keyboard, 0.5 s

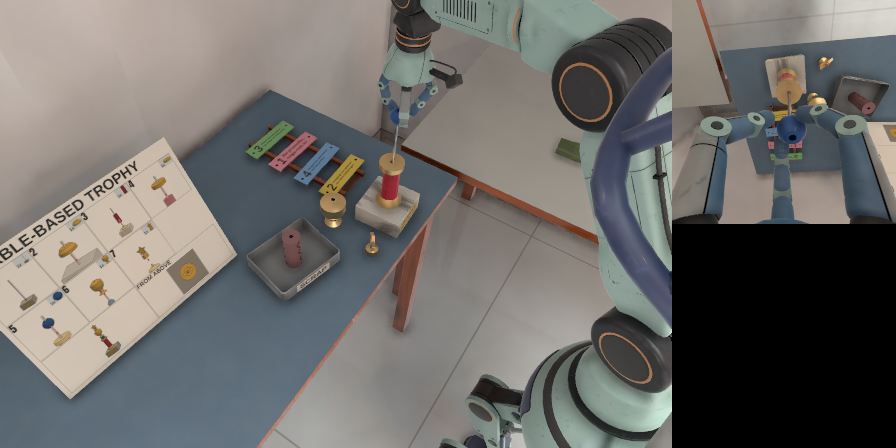R 129 673 784, 0 100 0, -94 0 -35, 30, tips 0 -20 145, 22 10 146, -23 9 146. Base. Camera 976, 0 79 61, 100 0 0

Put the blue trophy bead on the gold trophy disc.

> f9 j1 x15
